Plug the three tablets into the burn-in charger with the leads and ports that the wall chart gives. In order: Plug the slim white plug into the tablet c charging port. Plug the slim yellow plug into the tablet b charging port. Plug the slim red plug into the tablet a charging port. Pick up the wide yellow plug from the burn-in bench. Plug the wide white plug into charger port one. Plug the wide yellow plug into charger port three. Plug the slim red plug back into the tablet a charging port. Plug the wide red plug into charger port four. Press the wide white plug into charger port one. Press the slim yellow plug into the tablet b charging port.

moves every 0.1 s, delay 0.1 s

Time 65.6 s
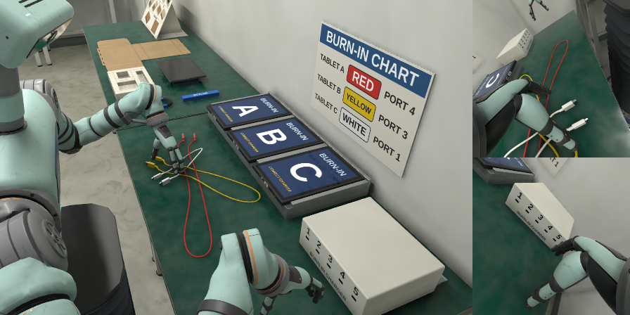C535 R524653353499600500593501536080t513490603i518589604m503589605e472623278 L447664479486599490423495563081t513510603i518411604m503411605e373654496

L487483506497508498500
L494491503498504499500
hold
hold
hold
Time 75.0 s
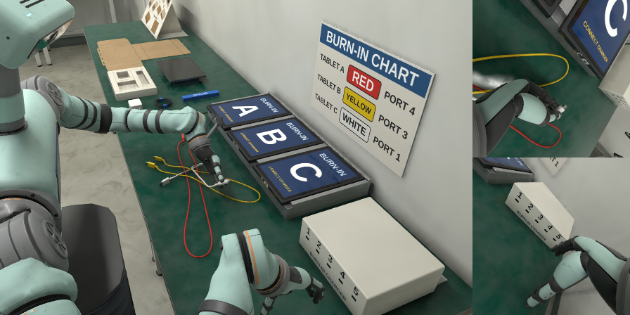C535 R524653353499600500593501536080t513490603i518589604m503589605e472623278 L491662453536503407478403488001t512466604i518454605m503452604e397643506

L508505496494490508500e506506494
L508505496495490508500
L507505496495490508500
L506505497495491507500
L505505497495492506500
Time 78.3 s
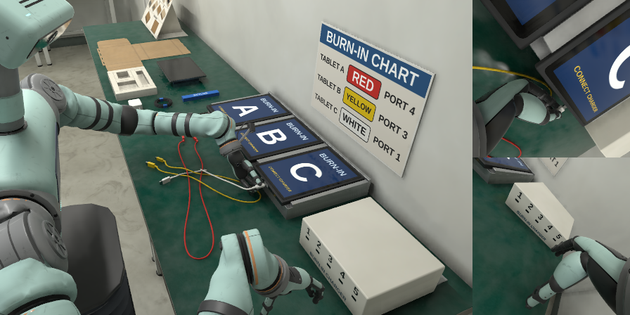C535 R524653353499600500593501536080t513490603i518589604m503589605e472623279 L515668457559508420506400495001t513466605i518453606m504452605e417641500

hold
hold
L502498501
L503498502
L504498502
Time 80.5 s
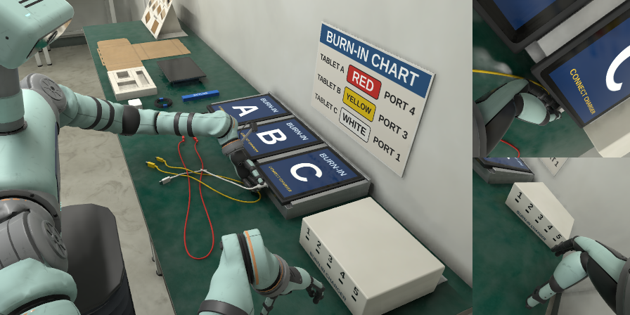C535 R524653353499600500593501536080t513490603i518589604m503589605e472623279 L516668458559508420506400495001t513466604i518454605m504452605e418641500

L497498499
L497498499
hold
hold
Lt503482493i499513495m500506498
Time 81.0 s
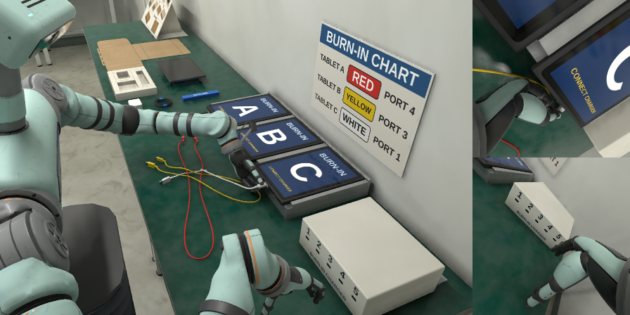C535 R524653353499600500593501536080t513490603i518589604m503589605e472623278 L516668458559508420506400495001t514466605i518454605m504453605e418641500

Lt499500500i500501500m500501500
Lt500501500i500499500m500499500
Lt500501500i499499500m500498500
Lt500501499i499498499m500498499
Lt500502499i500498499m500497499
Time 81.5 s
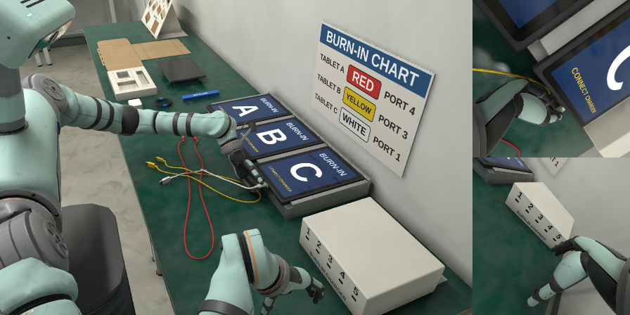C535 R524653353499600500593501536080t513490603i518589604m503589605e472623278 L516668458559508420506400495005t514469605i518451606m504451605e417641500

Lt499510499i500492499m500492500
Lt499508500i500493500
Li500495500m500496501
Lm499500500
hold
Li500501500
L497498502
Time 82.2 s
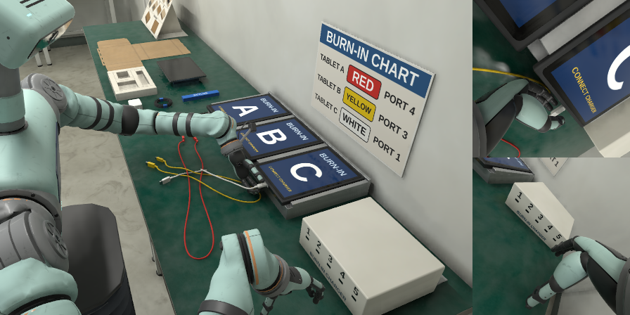C535 R524653353499600500593501536080t513490603i518589604m503589605e472623278 L516668457559508420506400495021t513477604i518444605m503444605e417641500

L495498506
L493498509
L491497510
L491493509
L493488508e496498504
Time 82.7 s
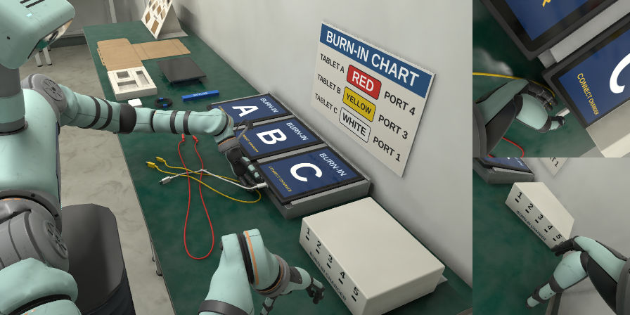C535 R524653353499600500593501536080t513490603i518589604m503589605e472623278 L513668461559508420506400495020t513477604i518445605m503444605e415640502

L494482506
L494476504
L495476502503503499500
L495481500508509497500
L495485499511512495500
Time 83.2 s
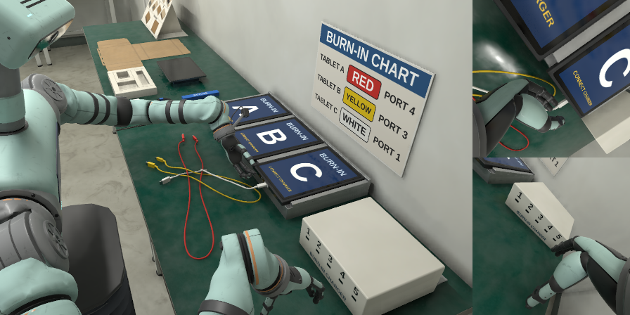C535 R524653353499600500593501536080t513490603i518589604m503589605e472623278 L510659464558509419506400493020t513477604i518445605m503444605e412636506

L495487499513513494500
L494488499513513495500
L493489500513513495500
L492490501513513495500
L492490501512513495500
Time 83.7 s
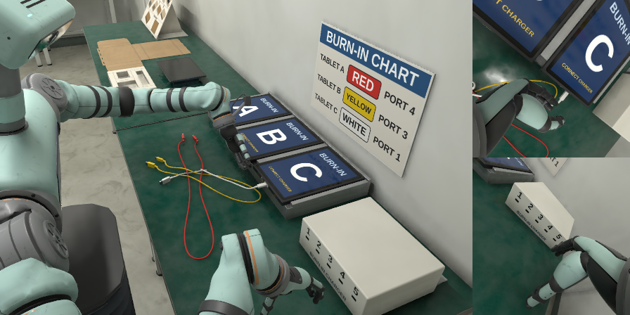C535 R524653353499600500593501536080t513490603i518589604m503589605e472623278 L507653464539525411491405470020t513477604i518445605m503444605e415629509

L492490501512512495500
L491490502513512495500
L491490502513513495500
L491491502512513495500
L490492503512512495500
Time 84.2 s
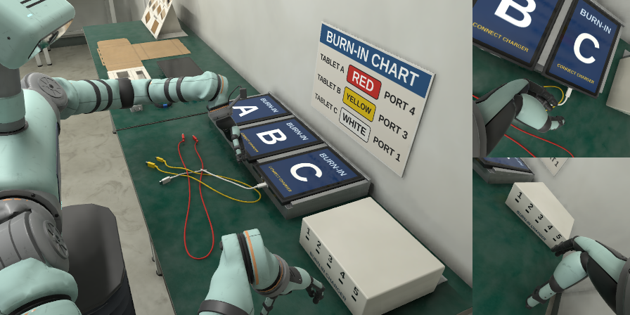C535 R524653353499600500593501536080t513490603i518589604m503589605e472623278 L503648465521544413473417452020t513477604i518445605m503444605e416623511

L490493504512512495500e499496501
L490494504512512495500
L489494504512512496500
L488494504512512496500
L488494505512512495500
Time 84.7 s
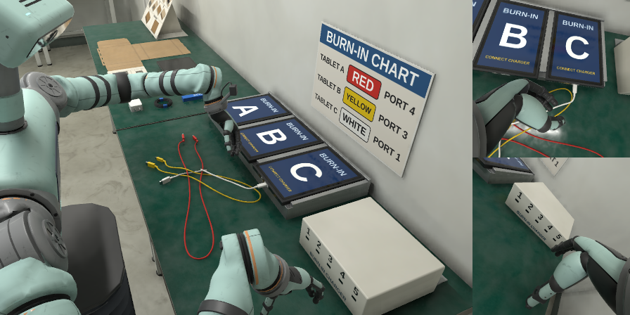C535 R524653353499600500593501536080t513490603i518589604m503589605e472623278 L497645468506562422453433443020t513477604i518445605m503444605e414620513

L488495505512512495500
L487496505511512496500
L487496506511511496500
L487496506511511495500
L487497507512511495500
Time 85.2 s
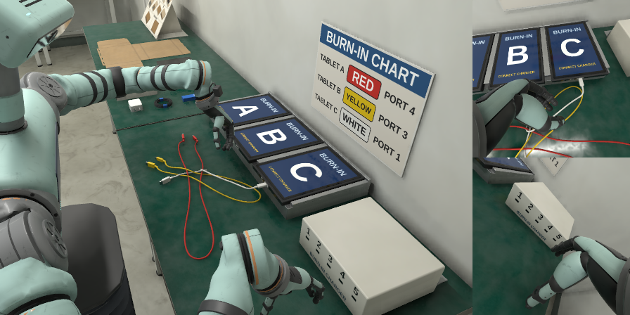C535 R524653353499600500593501536080t513490603i518589604m503589605e472623278 L491644471497578438434451442020t513477604i518445605m503444605e410616515

L486498507512511496500e491501503
L486498507511511496500
L486499507510511496500
L485499507511511496500
L485499507511511496500
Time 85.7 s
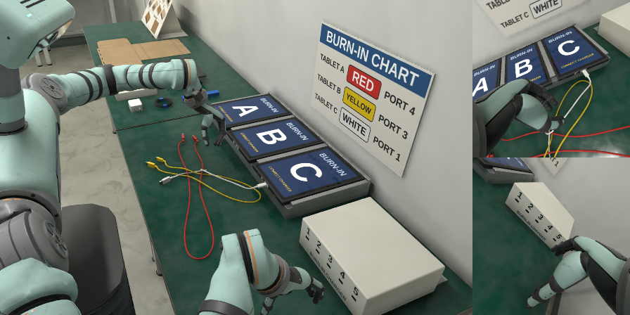C535 R524653353499600500593501536080t513490603i518589604m503589605e472623278 L484643475493590457419470449020t513477604i518445605m503444605e403616518

L485499508510510496500
L485500509510510496500
L485501509510510497500
L484502509510510497500
L484501508510510496500
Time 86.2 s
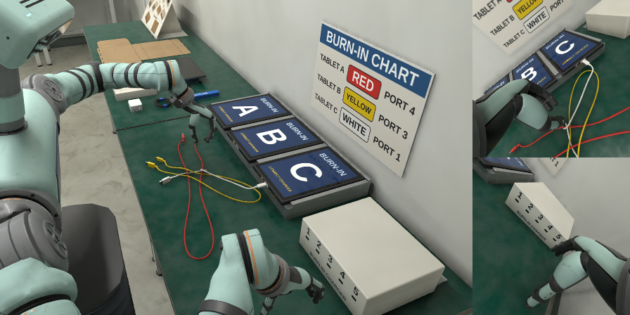C535 R524653353499600500593501536080t513490603i518589604m503589605e472623278 L476644481494597478408486462020t513477604i518445605m503444605e394615520

L484501508510510496500e479501500
L484501509510509496500
L484501509510509497500
L488501507507507498500
L494499503503503499500
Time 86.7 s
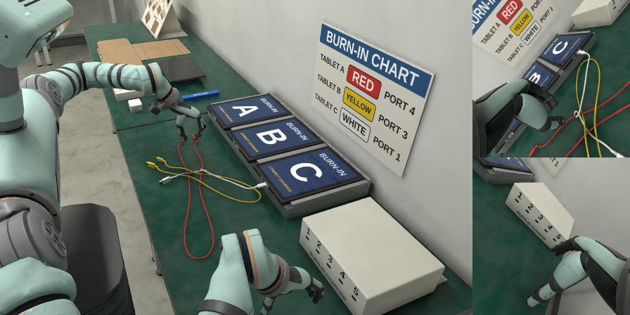C535 R524653353499600500593501536080t513490603i518589604m503589605e472623279 L468645486500600497402499479020t513477604i518445605m503444605e381613520

L498499500
hold
L499499500500500500500
L499498500
hold
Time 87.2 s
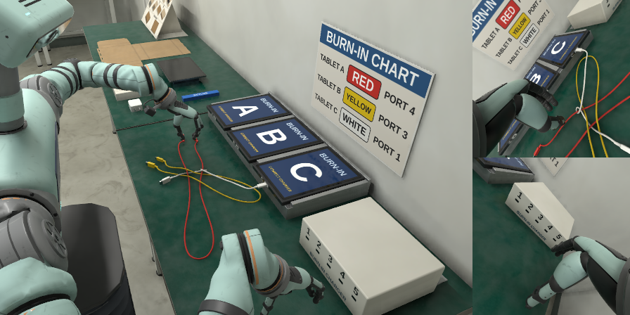C535 R524653353499600500593501536080t513490603i518589604m503589605e472623279 L467645487501600500402500482020t513477604i518445605m503444605e379613520

B500501500
B500507500
B500515500
B499523500
B499531500
B499538500
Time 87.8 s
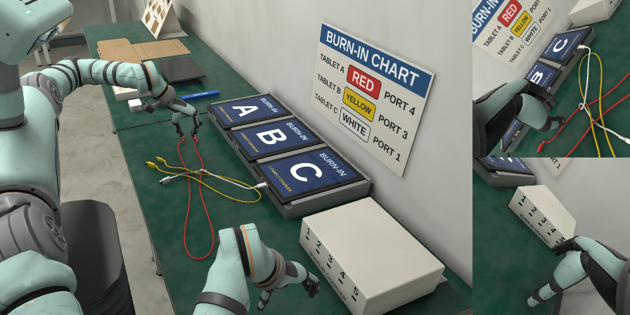C535 R522653358499600500593501536080t513490603i518589604m503589605e470623284 L465645492500600500402500482020t513477604i518445605m503444605e376613526

B498545500
B498551500
B498555500
B498560500
B498564500
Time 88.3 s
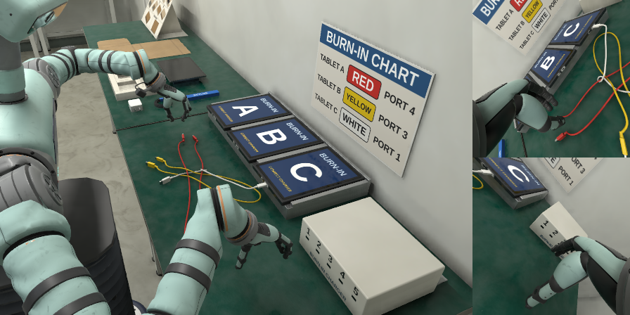C535 R510653385499600500593501536080t513490603i518589604m503589605e457623314 L453645519500600500402500482020t513477604i518445605m503444605e364613556

B497567500
B497569500
B498570500
B498569500
B497568500
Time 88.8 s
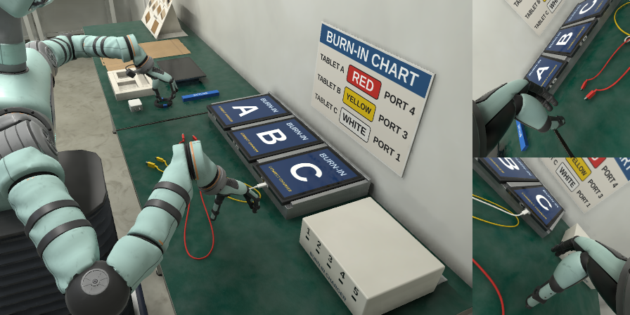C535 R497653417500600500593501536080t513490603i518589604m503589605e445623342 L440645551501600500402501482020t513477604i518445605m503444605e352613584

B497566500
B498563500
B498559500
B498555500
B498549500
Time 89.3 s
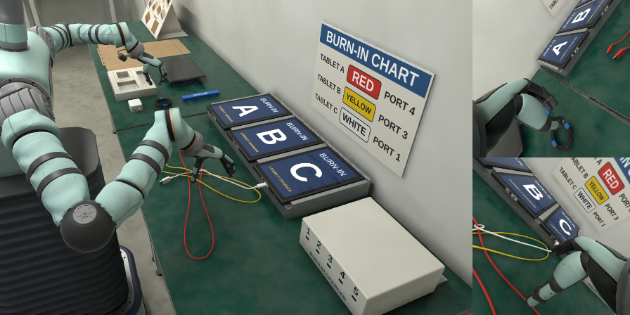C535 R483653451500600500593501536080t513490603i518589604m503589605e431623376 L426645584501600500402500482020t513477604i518445605m503444605e338613617

B498543500
B499537500
B499529500
B499522500
B499514500
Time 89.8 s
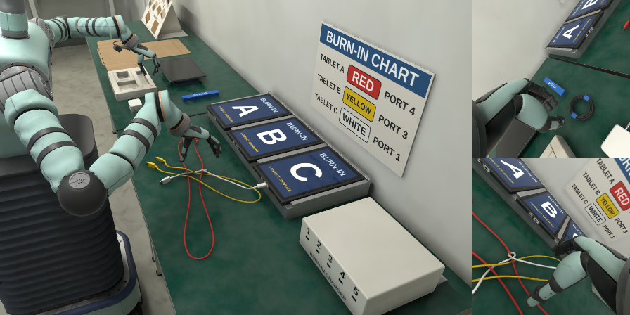C535 R474653472500600499593501535080t513490603i518589604m503589605e422623396 L417645605501600500402500482020t513477604i518445605m503444605e330613638

hold
hold
hold
hold
hold
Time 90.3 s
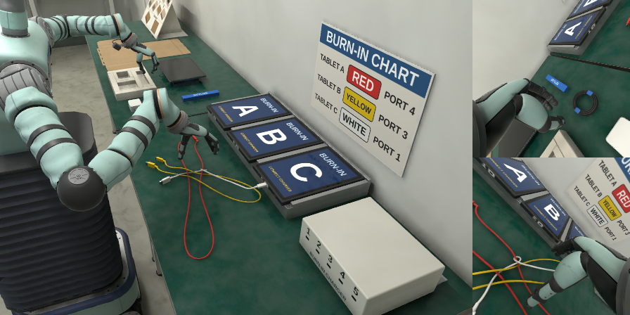C535 R473653474499600500593501535080t513490603i518589604m503589605e421623400 L416645608500600500402500482020t513477604i518445605m503444605e328613641

hold
hold
hold
R490499505501497500500t500502501i500498501m500498500
R481499512501494501500t500507501i500493501m500492500
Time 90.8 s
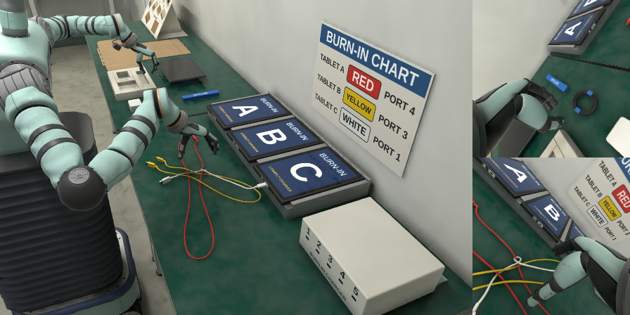C535 R473653474499600500593501536080t513490603i518589604m503589605e421623400 L416645608500600500402500482020t513477604i518445605m503444605e328613641

R476498517501492502500t500511501i500489501m500488500
R473498521502490502500t500513500i500488500m500488500
R471501522503489502500t500512500i500489500m500488500
R471504521503488502500t500511500i500489500m500488500
R472506520503487502500t500513500i500488500m500488500
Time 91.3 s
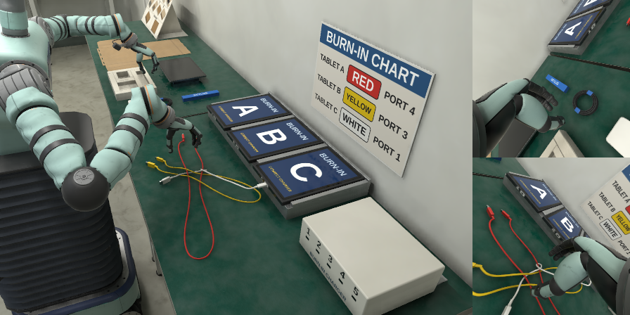C535 R460653484497600502586502550058t513504604i518575605m503575605e422625401 L416645608500600500402500482020t513477604i518445605m503444605e328613641

R474508519503486503500t500513500i500489500m500488500e498517508
R476510518503486503500t500501500i500498500m500498500
R479512516503486503500t500509499i500494499m500497499
R483514513504486503500t500500499i500497500m500497500
R487516509504487502500t500504500i500495500m500495500
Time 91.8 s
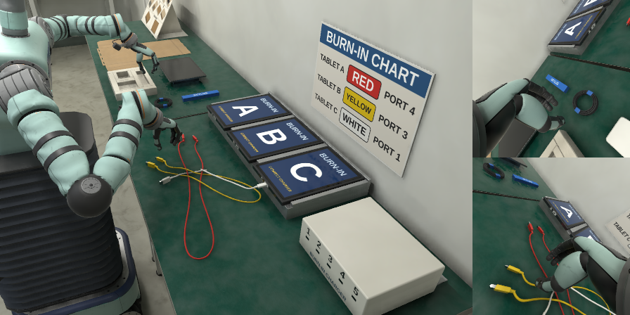C535 R447659495491599506570502571035t513516605i518563605m503563605e421634405 L416645608500600500402500482020t513477604i518445605m503444605e328613641

R490516507503489502500i500499500m500498500
R492516505502490502500t501514497i500492498m500497499
R495515503502491502500t500501500i500499500m500498500
R497512502502493501500t500504499i500497500m500498500
R498506501t499495502i500503501m500500501
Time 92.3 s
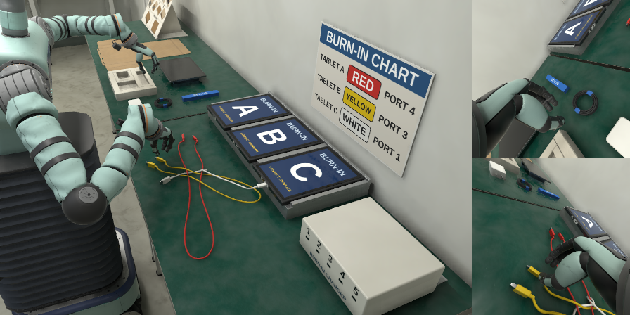C535 R442669499486599509553501584018t513526603i518555604m504558605e416640406 L416645608500600500402500482020t513477604i518445605m503444605e328613641

Rt500497501
hold
Rt500499500
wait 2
R499498499
hold
R499498500
R499498500
hold
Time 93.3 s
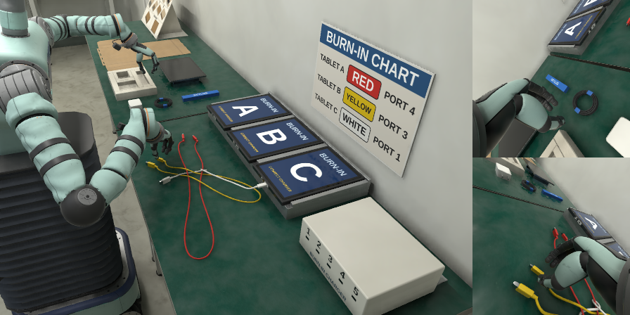C535 R441670500485598509551500586024t513521604i518558605m504558606e415640406 L416645608500600500402500482020t513477604i518445605m503444605e328613641

hold
R498502500500499500500
R497506501
R497508501500499500500e495509504
R497508501
R498506501500499500500
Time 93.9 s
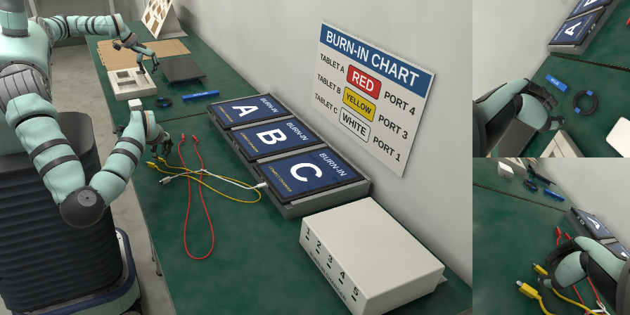C535 R441673500485598509550500587024t513521604i518558605m504558606e414643407 L416645608500600500402500482020t513477604i518445605m503444605e328613641

R498505500
R499503500
hold
hold
Rt500503500i500497500m500497500
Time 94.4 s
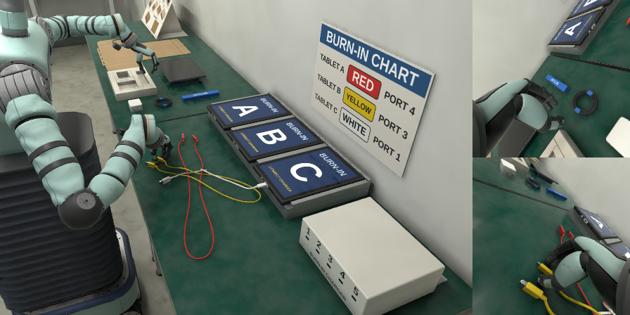C535 R440676501485598509549500587024t513521604i518558605m504557605e413644408 L416645608500600500402500482020t513477604i518445605m503444605e328613641

Rt500505500i500495500m500495500
Rt500505500i500495500
Rt500504500i500495500m500495500
Rt500504500i500495500m500495500
Rt500504500i500495500m500495500
Rt500504500i500494500m500495500
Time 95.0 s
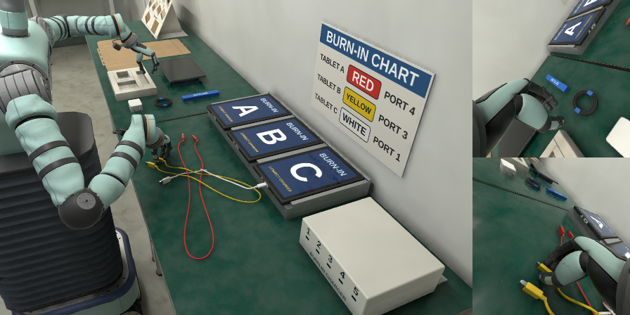C535 R440676501485598509549500587010t513528605i518550606m504551605e413644408 L416645608500600500402500482020t513477604i518445605m503444605e328613641

Rt500505500i500494500m500495500
Rt500505500i500494500m500495500
Rt499500500i500499499m500497500
Rt501513495i499490496m500497498
Rt503525488i498482491m500493496
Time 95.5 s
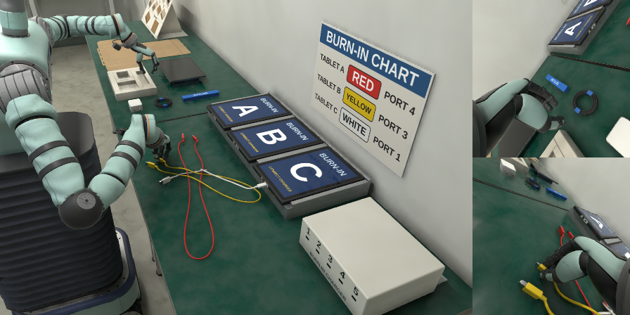C535 R440676501485598509549500587004t513530605i518546607m504546606e413644408 L416645608500600500402500482020t513477604i518445605m503444605e328613641

Rt505535480i498478487m500490494
Rt505534481
Rt505534481i497477487m501489494
hold
Rt505533482
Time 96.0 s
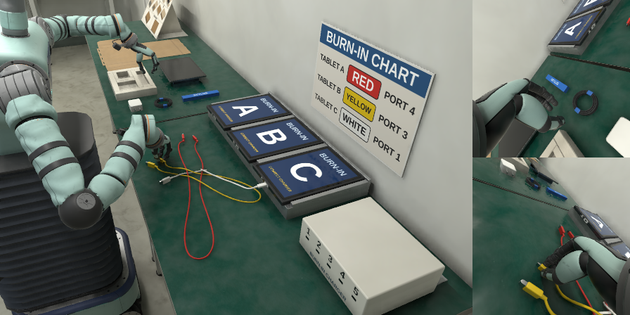C535 R440676501485598509549500587000t513532604i518545606m501545605e413644408 L416645608500600500402500482020t513477604i518445605m503444605e328613641

hold
R500496499
R500494499
R500492499500501501500
R501491498500502502500
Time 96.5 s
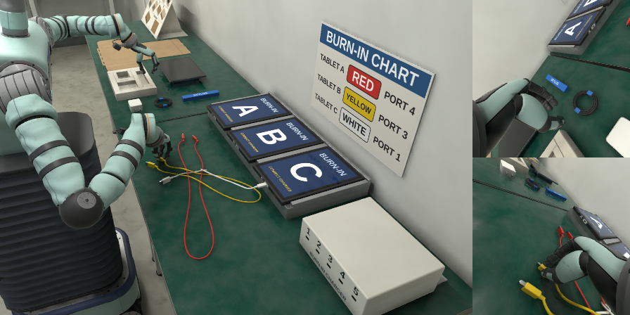C535 R440674501484598509549500587000t513532604i518545606m501545604e413644407 L416645608500600500402500482020t513477604i518445605m503444605e328613641

R502490498500504504500
R502490498500506506500
R503490498501507508500
R504490498501507509500
R505489499500508509500
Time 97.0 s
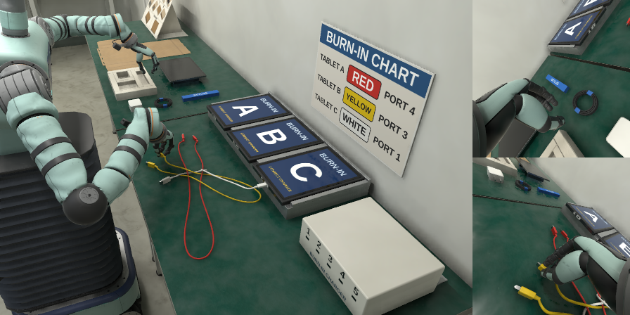C535 R442670500475596511558506582000t513532604i518545606m501545605e417640407 L416645608500600500402500482020t513477604i518445605m503444605e328613641

R505489499500509509500
R505489498501509510500t504533482i498475486m503488494
R506489497501509510500
R506490498501510510500
R507491498501510511500m497490495
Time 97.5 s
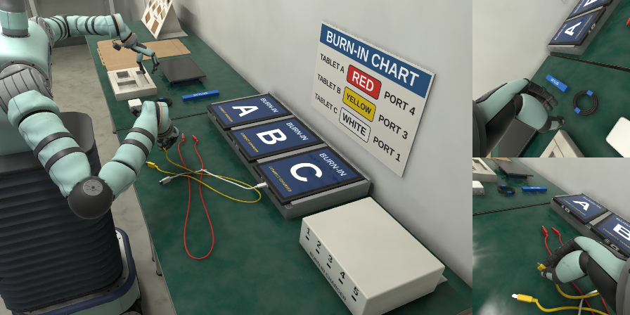C535 R444664499459590518569517571000t513532604i518544606m508545605e421635406 L416645608500600500402500482020t513477604i518445605m503444605e328613641

R508491497501511512500e505495501
R508491497500511512500
R509492497500511512500i498477487m500488493
R509493497501511512500
R509494497501512513500
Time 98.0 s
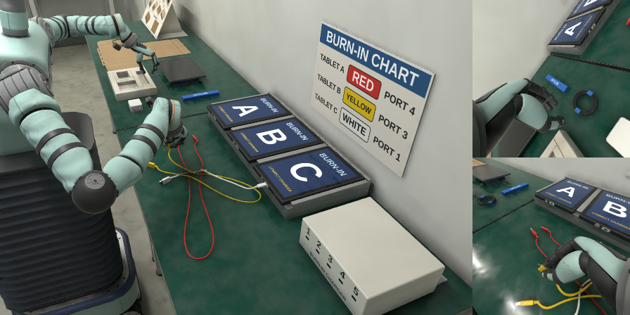C535 R449660498444577531577535554000t511532604i518544606m501545605e424630406 L416645608500600500402500482020t513477604i518445605m503444605e328613641

R510494497501512513500
R511494497501512513500
R512495497501512513500
R512496497501512513500
R511497497501512513500t507533481m503488493
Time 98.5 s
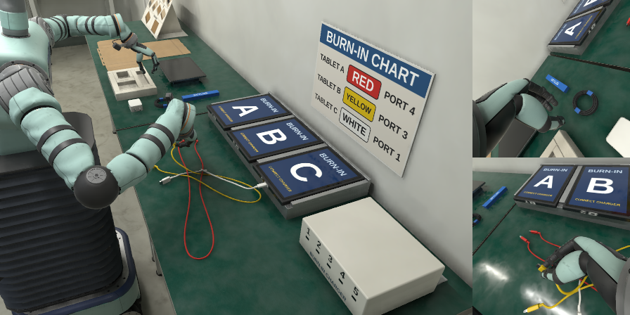C535 R455657497435562545576552539000t511532604i518544606m501545605e426627406 L416645608500600500402500482020t513477604i518445605m503444605e328613641

R511497496500512513500
R511497496500513513500
R511498496501513513500m498489494e501501503
R511499496501512513500
R511501497501512513500
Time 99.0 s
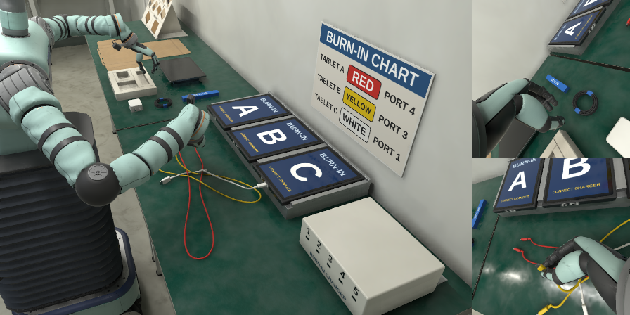C535 R461656496434544561567570522000t512532604i518544606m506546605e427626406 L416645608500600500402500482020t513477604i518445605m503444605e328613641

R511501497501512513500
R511501497501512513500
R511501497500512512500
R510501497500511512500t507533482m499487493
R509501497501511512500
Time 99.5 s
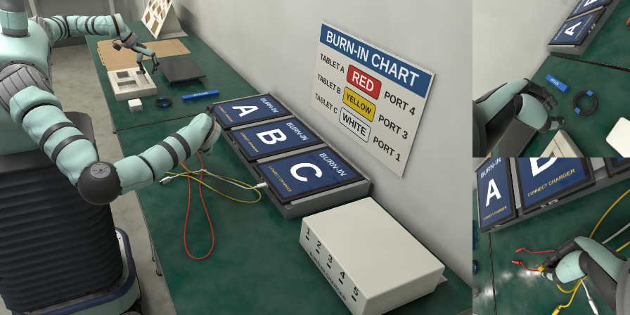C535 R468657495441527576551585510001t512532604i518544606m505546605e428625407 L416645608500600500402500482020t513477604i518445605m503444605e328613641

R509502498501511511500
R509503498500510511500
R508502498500510511500
R507502499501510510500
R507502499501509510500
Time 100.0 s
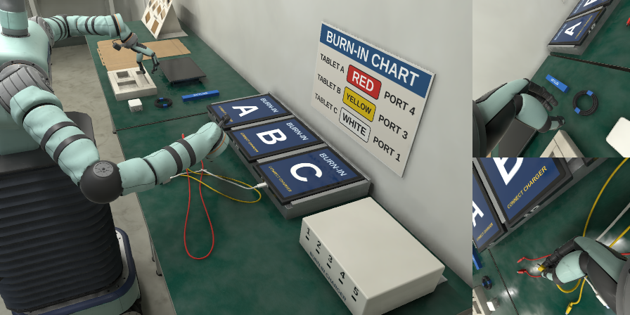C535 R474659494455512588530595502001t512532604i518544606m505546605e428626408 L416645608500600500402500482020t513477604i518445605m503444605e328613641

R507502498500509510500t508533481
R506502498500509509500
R504502499501508508500
R504501499501507508500
R505501499500507507500
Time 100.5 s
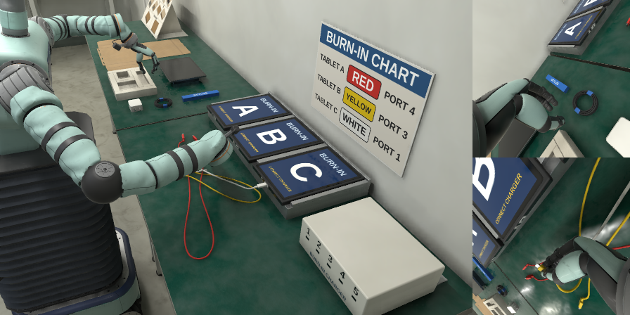C535 R477660494466505594515599500001t512532604i518544606m505546605e429626409 L416645608500600500402500482020t513477604i518445605m503444605e328613641

R504501499500506507500
R504501499500506506500
R503501499500506506500
R502500499500505505500
hold
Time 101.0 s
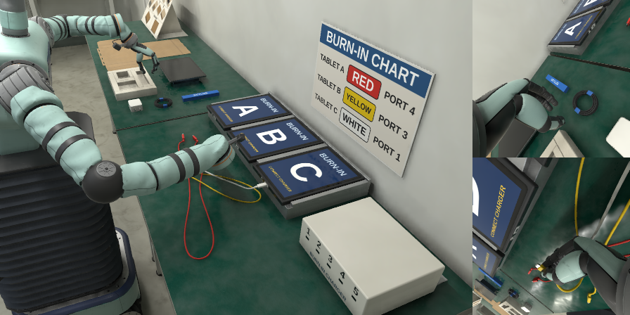C535 R480661493477501597502600500001t512532604i518544606m505546605e429626409 L416645608500600500402500482020t513477604i518445605m503444605e328613641

hold
R499499500500500500500
hold
Rt509533481m499487492
R503499501500500501500
R508500504499500501500
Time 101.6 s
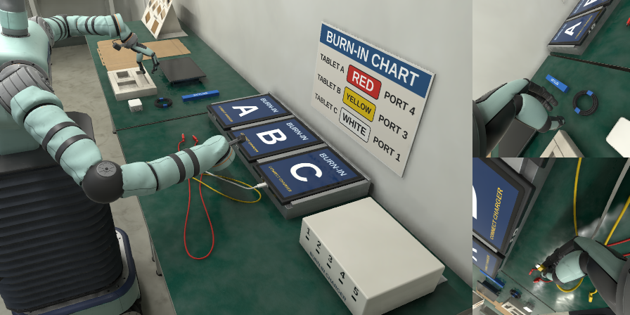C535 R481661493479501598501600500001t513532604i518544606m506546605e429626409 L416645608500600500402500482020t513477604i518445605m503444605e328613641

R511502505498500501500
R511504506497499501500
R511504506497499501500
R511505506496500502500
R512505505496500502500
